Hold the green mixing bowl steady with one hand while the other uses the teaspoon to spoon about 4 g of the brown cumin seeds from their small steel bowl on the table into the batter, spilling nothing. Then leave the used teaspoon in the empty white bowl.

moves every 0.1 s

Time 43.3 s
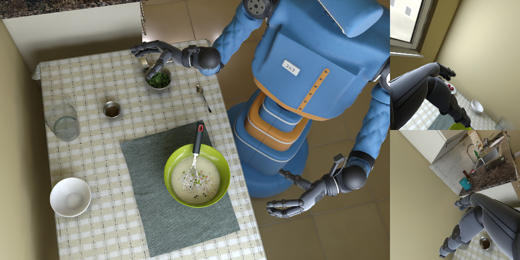C567 R481802431415523453455513588096t517487622i529606624m506607625r482607621e547856467 L583798325414538533540513591096t517513622i529394624m506393625r482393621e674844363

R501499501 L501499501
Rm500498500
Rm500481499r501490501
Rm500456486r504458495
Ri500499500m500446464r505437468
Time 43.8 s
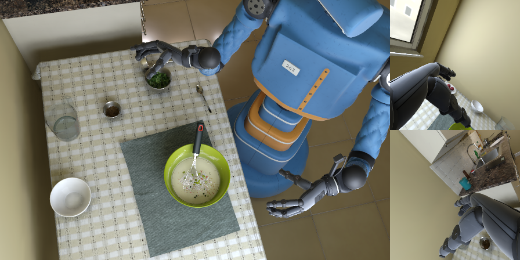C567 R481802431415523453455513588085t517487622i529606624m506571616r485575619e547856467 L583799325414539533540513591096t517513622i529394624m506393625r482393621e674844363

Rm500460458r503451449
Rm500483471r501479456
Rr500497478
Rm500499494r500500492
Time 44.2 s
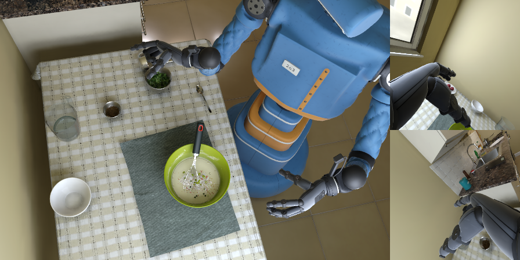C567 R481802431415523453455513588071t517487622i529605624m506544579r487540569e547856467 L584798325414539533540513591096t517513622i529394624m506393625r482393621e674844363

Ri500499501m500500495
R499502500500499500500t500505501i499494501
R496507499501497501500
R491516498502493501500t500504501
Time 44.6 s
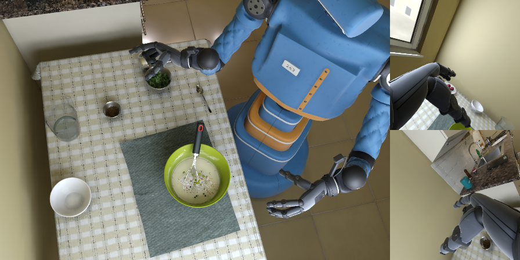C567 R481804431415523452453512588064t517491623i528599625m506544575r487540566e548857469 L584798325414539533540513591096t517513622i529394624m506393625r482393621e674844363

R485525497504489501500t500502501
R480534496505486501500e508508543
R477541495505484501500e507505549
R475544495505483501500t500501500e505500549
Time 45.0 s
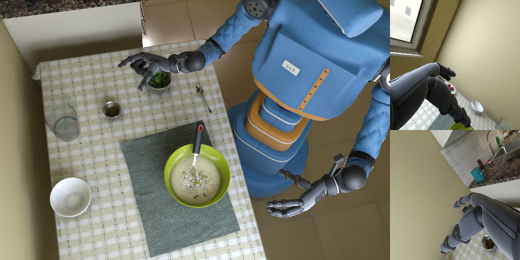C567 R471821427428526435434504575062t517493624i528599625m506544575r487540566e551860487 L584798325414539533540513591096t517513622i529394624m506393625r482393621e674844363

R474545495505483501500e501496545
R474546495505482500500e497492541
R474546496505482499500e492488536
R474546498505482498500e486484532
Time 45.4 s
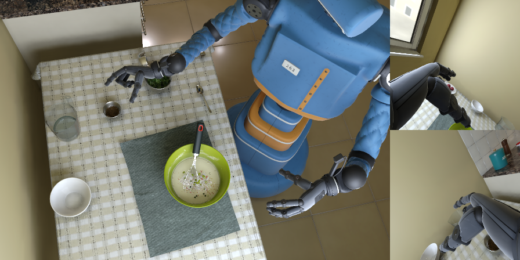C567 R461840424445531422418500558061t517494624i528599625m506544575r487540566e549857505 L583798325414539533540513591096t517513622i529394624m506393625r482393621e674844363

R475546499506482498500e481481528
R477545501507483498500e476478525
R479544503507483497500
R481541505508483497500
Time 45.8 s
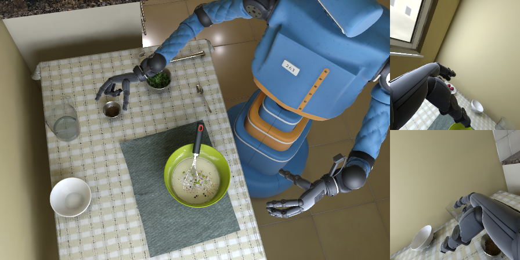C567 R450863423471541414405499531061t517493624i528599625m506544575r487540566e539848516 L583799325414539533540513591096t517513622i529394624m506393625r482393621e674845363

R484538507509483498500
R487535510510484499500
R490532511511484499500
R493529512512484500500
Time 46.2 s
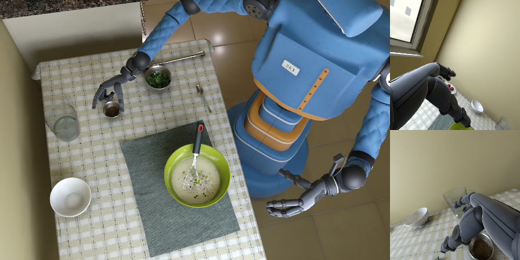C567 R445879427493554416400497506061t517493624i528599625m506544575r487540566e525834519 L583798325414539533540513591096t517513622i529394624m506393625r482393621e674844363

R494526514512485501500
R497524516513486502500
R499521516513486503500
R501518515512487503500
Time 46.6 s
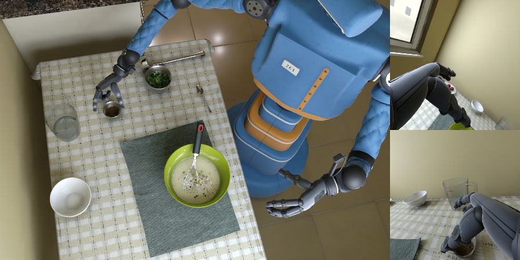C567 R444891433507569428402494484061t517493624i528599625m506544575r487540566e514821515 L583798325414539533540513591096t517513622i529394624m506393625r482393621e674844363

R501515513510489503500
R503511510508491502500
R503507507506494501500
R502503504504497501500
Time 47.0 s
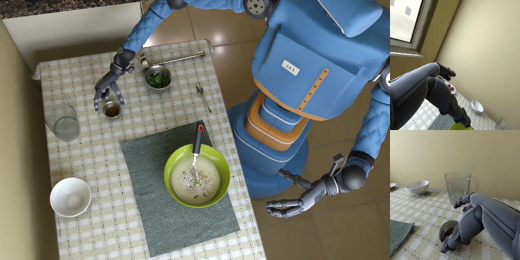C567 R444896437513576436404493472061t517493624i528599625m506544575r487540566e511817511 L583798325414539533540513591096t517513622i529394624m506393625r482393621e674844363

hold
hold
hold
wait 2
R503497500
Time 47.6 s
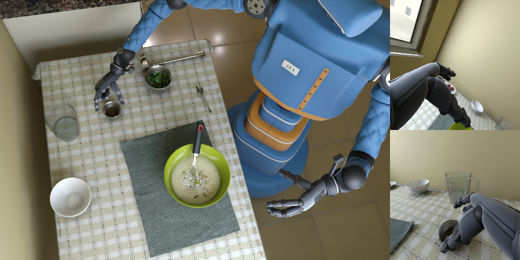C567 R444896437513577437404493471061t517493624i528599625m506544575r487540566e511817511 L583798325414539533540513591096t517513622i529394624m506393625r482393621e674844363

R504496500
hold
R502498500
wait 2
R502500501
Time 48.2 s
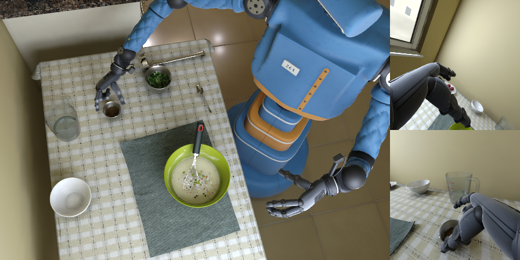C567 R445896437513577437404493471061t517493624i528599625m506544575r487540566e511816512 L583798325414539533540513591096t517513622i529394624m506393625r482393621e674844363

R502503501
R502507500500500499500
R502510500
R502513500500500499500
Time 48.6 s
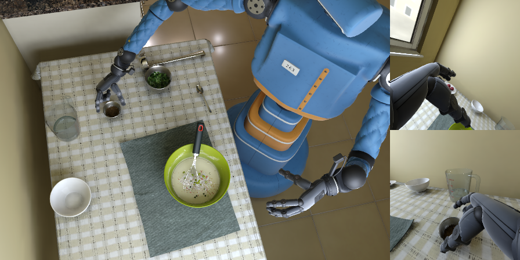C567 R445899437514577437404494471061t517493624i528599625m506544575r487540566e511819510 L583798325414539533540513591096t517513622i529394624m506393625r482393621e674844363

R502515501500500499500
R502513500500500499500
R503511501501500499500
R502508501
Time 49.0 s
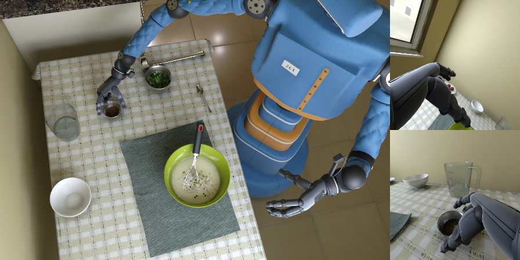C567 R445905437515576437404496471061t517493624i528599625m506544575r487540566e512823505 L583798325414539533540513591096t517513622i529394624m506393625r482393621e674844363

R502505500
R502502500500500499500
hold
hold
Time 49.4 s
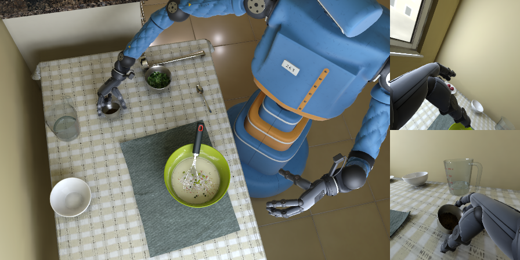C567 R445908437516577438404497471061t517493624i528599625m506544575r487540566e512824503 L583798325414539533540513591096t517513622i529394624m506393625r482393621e674844363

hold
hold
hold
R501498501
